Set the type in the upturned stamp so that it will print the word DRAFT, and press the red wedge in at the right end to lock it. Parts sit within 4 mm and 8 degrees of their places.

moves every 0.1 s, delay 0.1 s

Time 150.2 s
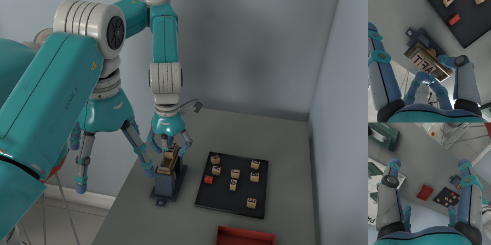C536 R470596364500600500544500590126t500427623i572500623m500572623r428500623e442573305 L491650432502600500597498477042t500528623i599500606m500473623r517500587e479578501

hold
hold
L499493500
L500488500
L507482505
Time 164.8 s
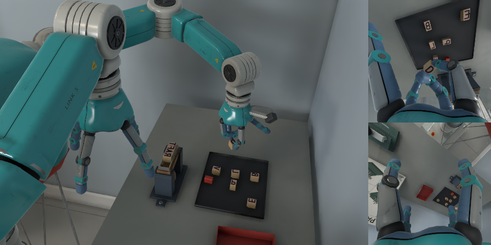C536 R470596363500600500544500590126t500427623i572500623m500572623r428500623e442573305 L530647438500600501520501402018t500516624i599500606m500485623r517500587e486582494

L459487486499552501500
L459489486499552501500
L459491486499551502500
L461493487499551502500
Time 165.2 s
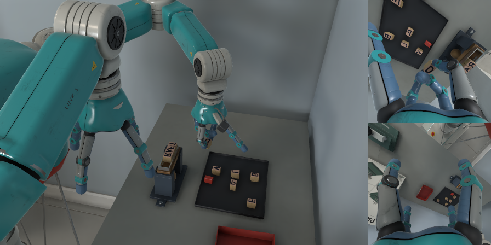C536 R470596363500600500544500590126t500427623i572500623m500572623r428500623e442573305 L513642432499600500444500417018t500516624i599500606m500485623r517500587e483578497

L462495488499552501500
L463498488499551501500
L468501490499545502500
L476504493499537502500
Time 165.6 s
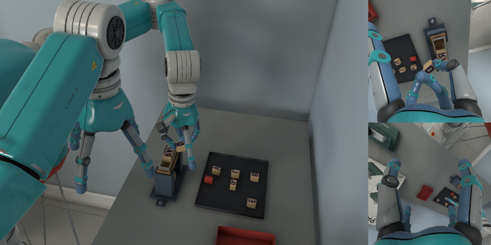C536 R470596364500600500544500590126t500427623i572500623m500572623r428500623e442573305 L496640426498600501402498481018t500516624i599500606m500485623r517500587e483578497

L486505496499525501500
L493504498499515501500
L497501499499507501500
L499499500500502500500
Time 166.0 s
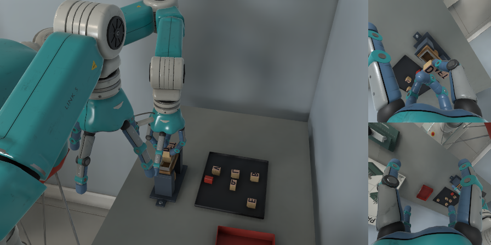C536 R470596363500600500544500590126t500427623i572500623m500572623r428500623e442573305 L489643424496600501403496522018t500516624i599500606m500485623r517500587e484580495

hold
L499499500
hold
L499501499e501496499
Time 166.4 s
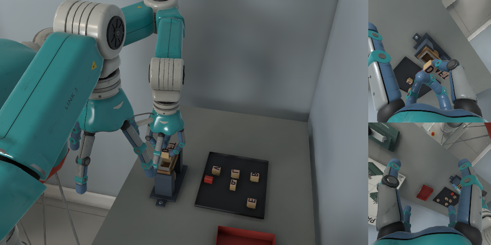C536 R470596363500600500544500590126t500427623i572500623m500572623r428500623e442573305 L489643424496600501403496524018t500516624i599500606m500485623r517500587e485580495

L499502499499499499500e500497499
L499503499e500502501
L499504500
L499504500
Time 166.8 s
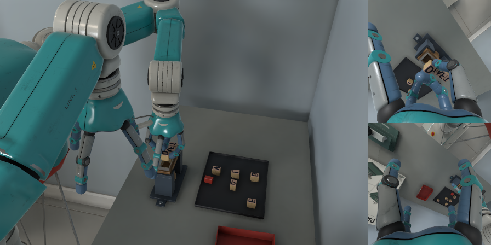C536 R470596363500600500544500590126t500427623i572500623m500572623r428500623e442573305 L488645424497600500403497523018t500516624i599500606m500485623r517500587e485580495

L500504500
L500503501
L501503501
L501503501
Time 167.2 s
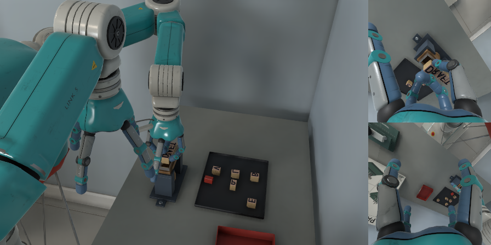C536 R470596363500600500544500590126t500427623i572500623m500572623r428500623e442573305 L489647424497600500403497523018t500516624i599500606m500485623r517500587e485581495

L500503501
L500502501
L499501502t500498499m500499500
L499500502t500497499
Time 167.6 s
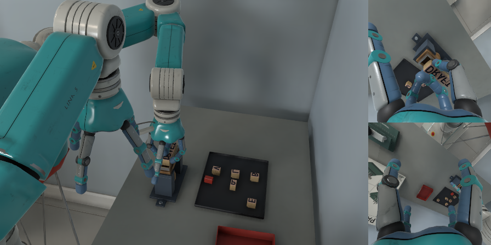C536 R470596364500600500544500590126t500427623i572500623m500572623r428500623e442573305 L489649424497600500403497523018t500516624i599500606m500485623r517500587e485582495

Lt500496498
Lt500495498m500502500
Lt500495498m500505499
Lm500507498
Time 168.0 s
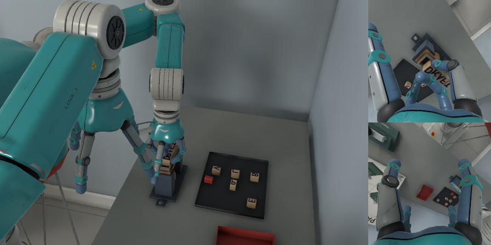C536 R470596364500600500544500590126t500427623i572500623m500572623r428500623e442573305 L489649424497600500403497523019t500515623i599500606m500482624r517500587e485582495

Lt500512499m500491499
Lt500515498
Lt500514496m500491498
Lt500508500m500492500
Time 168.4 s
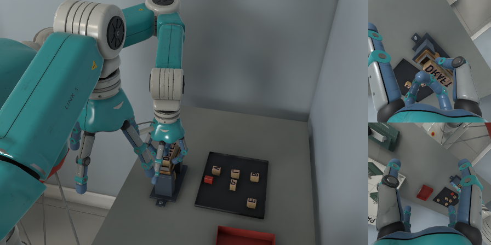C536 R470596363500600500544500590126t500427623i572500623m500572623r428500623e442573305 L489649424497600500403497523035t500526621i599500606m500477623r517500587e485582495

Lt500501502m500497500
Lt500497503m500499501
hold
Lm500501500
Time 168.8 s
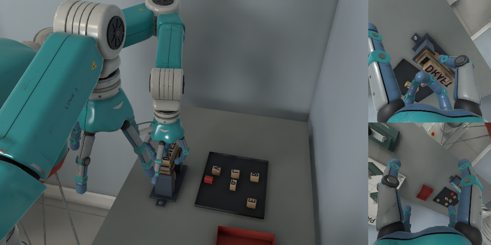C536 R470596363500600500544500590126t500427623i572500623m500572623r428500623e442573305 L489649424497600500403497523042t500528623i599500606m500472623r517500587e485582495

hold
hold
L499496501
L499493501
L499489501
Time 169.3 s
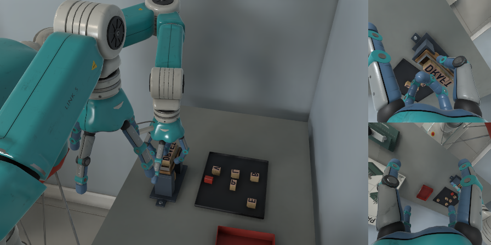C536 R470596363500600500544500590126t500427623i572500623m500572623r428500623e442573305 L489649425497600500403497523040t500526623i599500606m500473623r517500587e485582495

L500485501500499500500
L505482501501493500500
L512481502501485500500
L516484503501471499500
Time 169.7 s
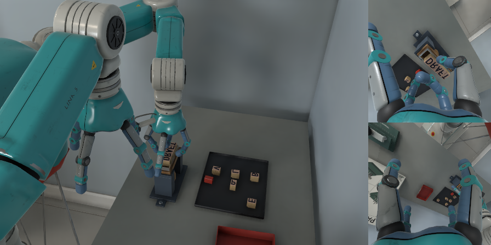C536 R470596363500600500544500590126t500427623i572500623m500572623r428500623e442573305 L490643425497600501401497516040t500526623i599500606m500473623r517500587e484579496

L519488505501458499500
L521493505501453499500
L523498505501452499500
L523503505501452499500
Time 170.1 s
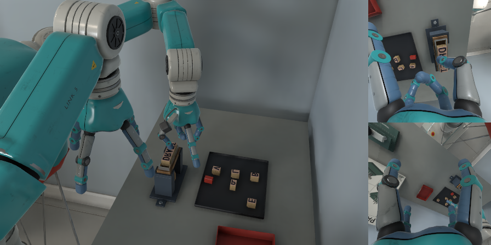C536 R470596364500600500544500590126t500427623i572500623m500572623r428500623e442573305 L499639427498600500411498455040t500526623i599500606m500473623r517500587e483577496

L521506504501452499500e502500498
L519509503501451499500
L517512503501452499500
L515516504500452499500
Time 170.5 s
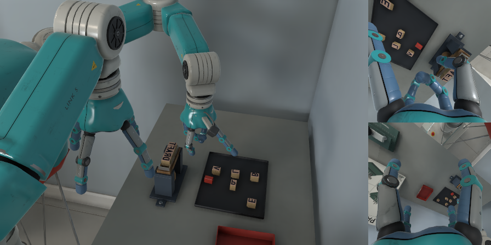C536 R470596363500600500544500590126t500427623i572500623m500572623r428500623e442573305 L509643428498600501464500407040t500526623i599500606m500473623r517500587e484578495

L513517504500452499500
L510518503501452499500
L507519502501452499500
L505520502500451499500
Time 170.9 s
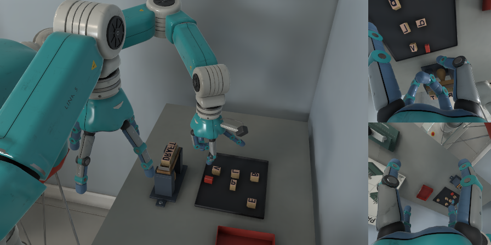C536 R470596363500600500544500590126t500427623i572500623m500572623r428500623e442573305 L515651430499600500536501407040t500526623i599500606m500473623r517500587e486583494

L504519501500453499500
L502515501500458499500
L501511500500465499500e502502498
L500507500500476500500e502502497
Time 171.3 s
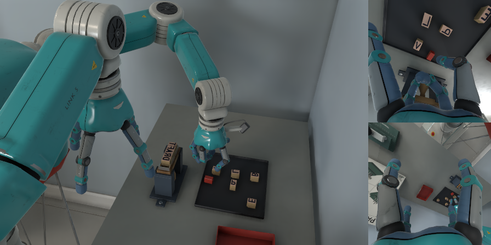C536 R470596363500600500544500590126t500427623i572500623m500572623r428500623e442573305 L516660430500600500586500449040t500526623i599500606m500473623r517500587e486587494

L500504500500486500500
L499502501500493499500
hold
L499497500500500500500
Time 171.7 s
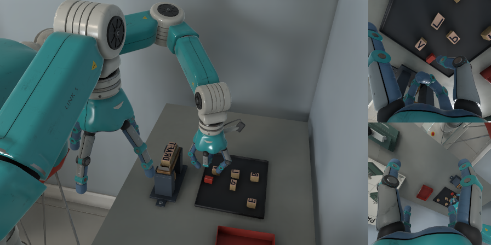C536 R470596364500600500544500590126t500427623i572500623m500572623r428500623e442573305 L516662430500600500594500467040t500526623i599500606m500473623r517500587e487588493

hold
L500499500
L500502499
L500505499
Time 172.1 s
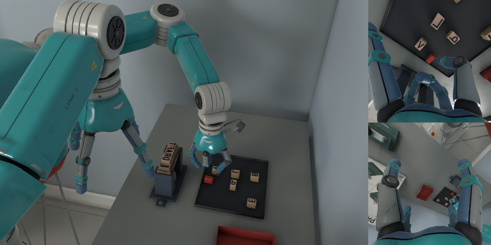C536 R470596363500600500544500590126t500427623i572500623m500572623r428500623e442573305 L517662430500600500594500466040t500526623i599500606m500473623r517500587e487588493

L499509499
L499512500
L499512500500501500500
L499511500
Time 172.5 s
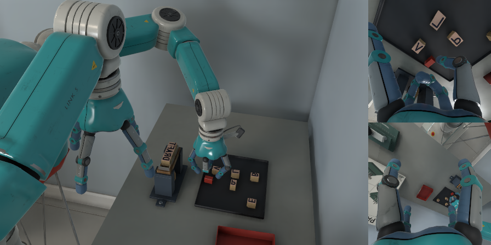C536 R470596363500600500544500590126t500427623i572500623m500572623r428500623e442573305 L517667430500600500594500466040t500526623i599500606m500473623r517500587e488590492

L499507500
L500504500
hold
L499499500
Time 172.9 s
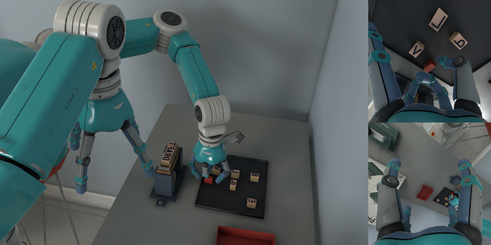C536 R470596363500600500544500590126t500427623i572500623m500572623r428500623e442573305 L517671429500600500594500466040t500526623i599500606m500473623r517500587e488593492

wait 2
Lt500492500m500509500
Lt500489500m500511500
Lt500490500m500511500
hold
